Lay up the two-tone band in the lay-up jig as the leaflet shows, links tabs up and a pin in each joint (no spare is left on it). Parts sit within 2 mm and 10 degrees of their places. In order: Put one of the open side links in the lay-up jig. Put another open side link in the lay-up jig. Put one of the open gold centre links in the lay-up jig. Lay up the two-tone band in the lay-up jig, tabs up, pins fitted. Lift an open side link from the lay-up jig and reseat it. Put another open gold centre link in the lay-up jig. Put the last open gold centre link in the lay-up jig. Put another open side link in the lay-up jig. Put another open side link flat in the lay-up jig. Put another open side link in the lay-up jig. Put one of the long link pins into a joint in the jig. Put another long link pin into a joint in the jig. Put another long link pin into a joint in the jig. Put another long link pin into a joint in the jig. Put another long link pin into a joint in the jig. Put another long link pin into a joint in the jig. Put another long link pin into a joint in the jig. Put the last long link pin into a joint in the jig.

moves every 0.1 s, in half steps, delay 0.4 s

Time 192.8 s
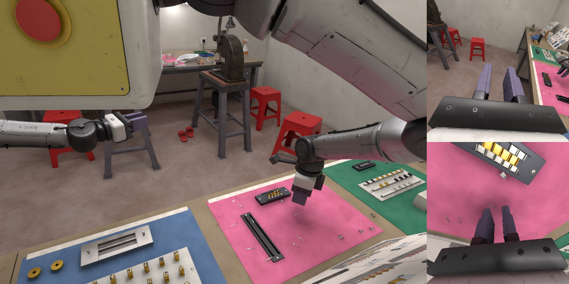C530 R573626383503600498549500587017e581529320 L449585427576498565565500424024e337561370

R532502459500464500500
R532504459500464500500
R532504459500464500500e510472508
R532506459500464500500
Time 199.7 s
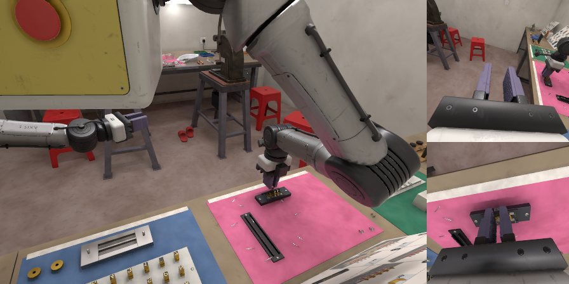C530 R554628402501600496593500537010e563555328 L448585427576498565565500424024e337561370

hold
R500504500
R500506500
R500508500
R500508500
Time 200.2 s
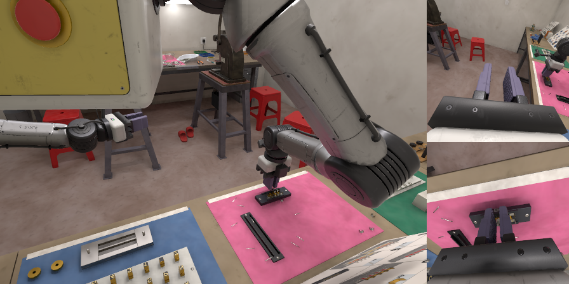C530 R554629402501600496593500538010e563555328 L449585427576498565565500424024e337561370

R500508500
R500506500
hold
hold
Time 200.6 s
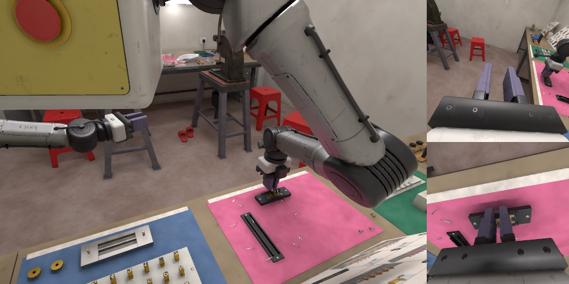C530 R554630402501600496593500538010e563556329 L449585427576498565565500424024e337561370

hold
hold
hold
R500500498
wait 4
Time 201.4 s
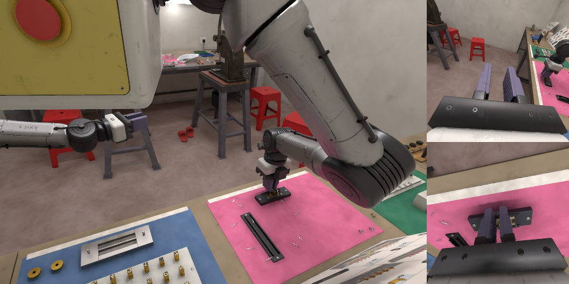C530 R554631402501600496593500538010e562556329 L449585427576498565565500424024e337561370

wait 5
R500502500
hold
R500502500
hold
hold
hold
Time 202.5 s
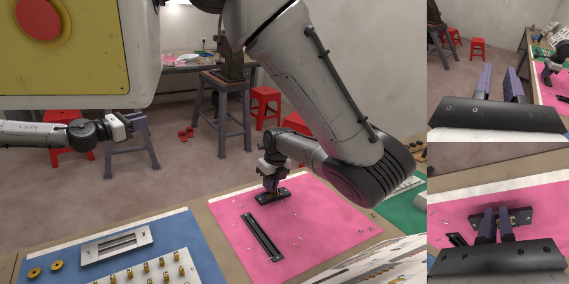C530 R554631402501600496593500538010e562556329 L449585427576498565565500424024e337561370

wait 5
R500502500
hold
hold
hold
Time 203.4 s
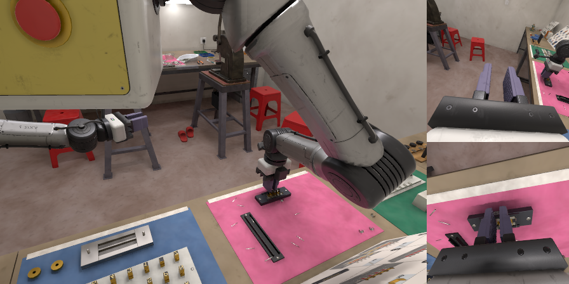C530 R554631402501600496593500538010e562556329 L449585427576498565565500424024e337561370

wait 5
R500500500
R500500498
hold
hold
hold
hold
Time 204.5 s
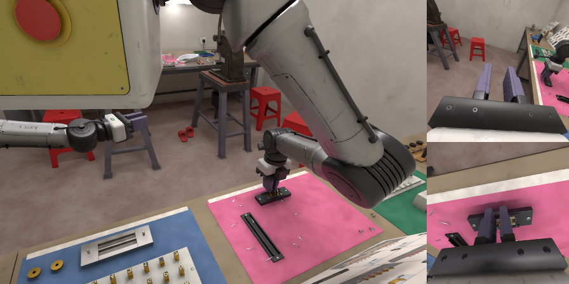C530 R554631402501600496593500538010e562556329 L449585427576498565565500424024e337561370

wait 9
R500500500500500500508
hold
hold
hold
hold
hold
hold
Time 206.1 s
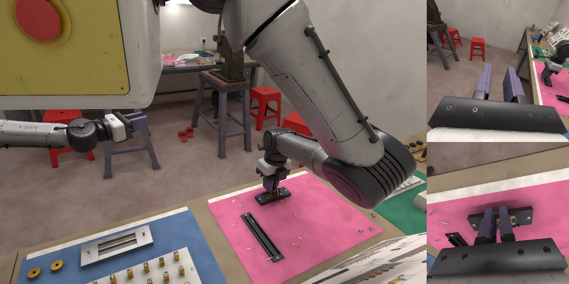C530 R554631402501600496593500538010e563556328 L449585427576498565565500424024e337561370

hold
R500494500
R500486500500502500500
R506484498500510500500
R512484495500518500500
R528486493500528500500
R546490488500534500500e495500478
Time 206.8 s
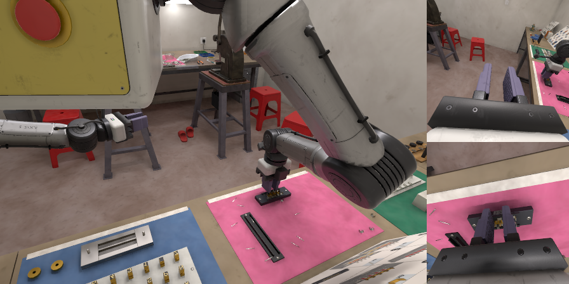C530 R554631402501600496593500538018e563556328 L448585427576498565565500424024e337561370

R557494483500536500500
R561496481500536500500
R563496483500538500500
R563498483500538500500
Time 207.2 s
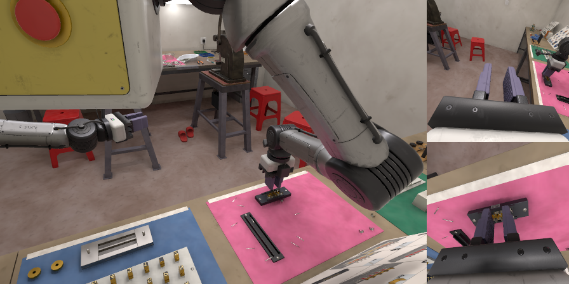C530 R556628400501600496597500526018e563555326 L448585427576498565565500424024e337561370

R563498481500536500500
R563498481500536500500
R561500483500536500500
R561502483500536498500
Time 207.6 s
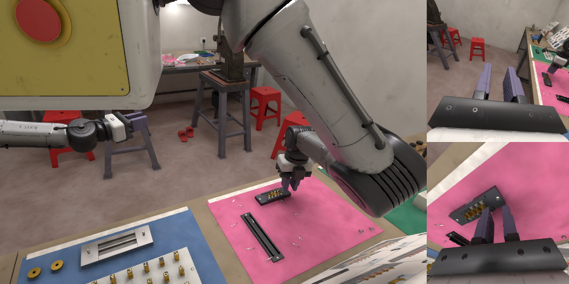C530 R569626396499600496600500498018e563554322 L449585427576498565565500424024e337561370

R561502481500538498500
R559500481500538500500
R559500481500536500500
R561500483500536500500
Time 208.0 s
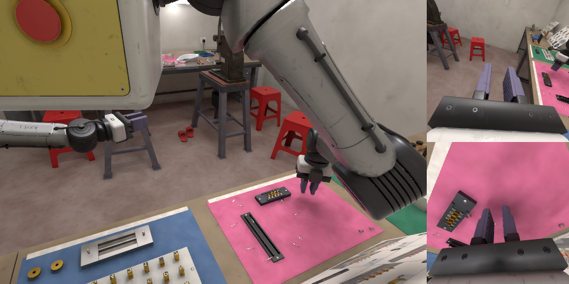C530 R581626392498600497596501471018e562554320 L449585427576498565565500424024e337561370

R563502481500536500500
R561502481500536498500
R561502481500536498500
R561504483500538500500
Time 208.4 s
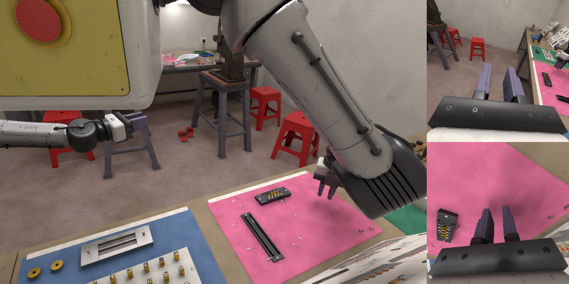C530 R594626388497600497584501446018e562554321 L449585427576498565565500424024e337561370

R561504483498538500500
R561504483498536500500
R561504481500536498500
R561506481500536498500
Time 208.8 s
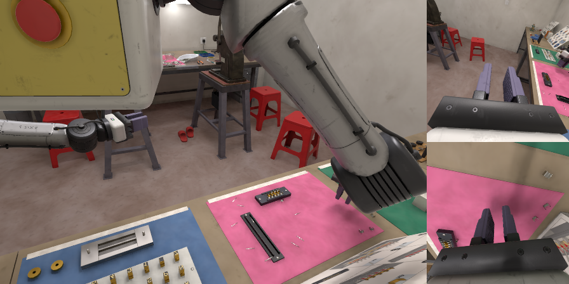C530 R606627384497600498566501425018e563554324 L448585427576498565565500424024e337561370

R555510484500536500500
R548510488500536500500
R530512493500532498500
R514512495500524498500
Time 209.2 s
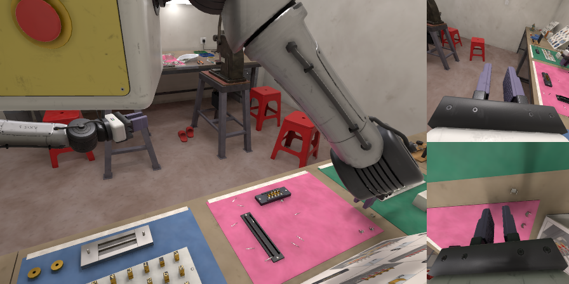C530 R619628381496600499543501410018e566553330 L449585427576498565565500424024e337561370

R504512498
R502510500
R500508502
R500506500
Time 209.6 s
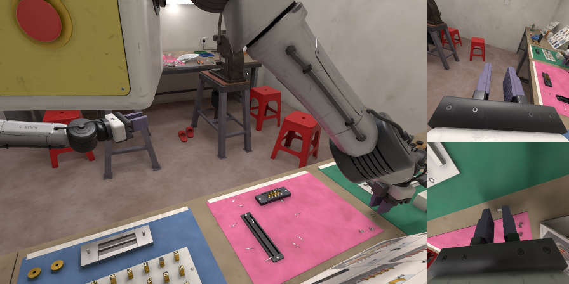C530 R628630378496600500518501402018e568552338 L449585427576498565565500424024e337561370

hold
hold
hold
R502504500
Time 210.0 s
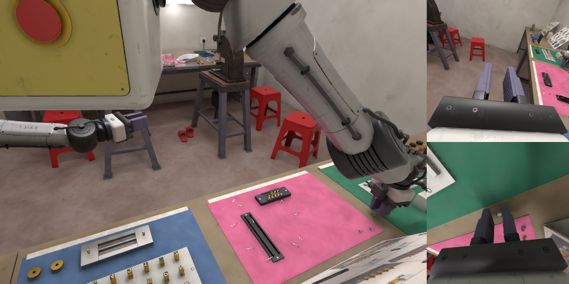C530 R628632378496600500513501401018e568553340 L449585427576498565565500424024e337561370

R502510500
R502512502
R500510502
R500506500
R500504500
